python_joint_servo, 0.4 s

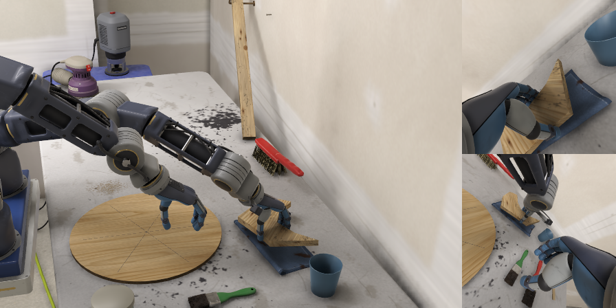R joints 83 24 65 122 -26 14 -3, 631 -301 933, 0 0 -100, 100 0 0, 44, tips 12 11 105, 18 67 105, 3 68 105, -11 68 102. L joints -30 67 2 48 -40 42 75, 877 -193 796, 4 -10 -99, -95 -31 -1, 62, tips 12 -3 105, 17 -78 105, 3 -77 105, -10 -76 102. Torso joints 433. Camera 472 -1308 1630, 22 86 -46, 97 -24 2
right.servo_j([1.444, 0.418, 1.136, 2.126, -0.448, 0.245, -0.059])
right.gripper.move(0.044)
right.move_thumb(0.012, 0.011, 0.105)
right.move_index(0.018, 0.067, 0.105)
right.move_middle(0.003, 0.068, 0.105)
right.move_ring(-0.011, 0.068, 0.102)
left.servo_j([-0.516, 1.169, 0.037, 0.829, -0.701, 0.728, 1.308])
left.gripper.move(0.062)
left.move_thumb(0.012, -0.003, 0.105)
left.move_index(0.017, -0.078, 0.105)
left.move_middle(0.003, -0.077, 0.105)
left.move_ring(-0.010, -0.076, 0.102)
torso.move(0.433)

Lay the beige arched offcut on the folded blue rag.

right.move_thumb(0.013, 0.011, 0.105)
left.servo_j([-0.524, 1.200, 0.033, 0.801, -0.703, 0.721, 1.310])
left.gripper.move(0.047)
left.move_thumb(0.013, -0.037, 0.099)
left.move_index(0.017, -0.057, 0.105)
left.move_middle(0.004, -0.067, 0.104)
left.move_ring(-0.010, -0.070, 0.102)
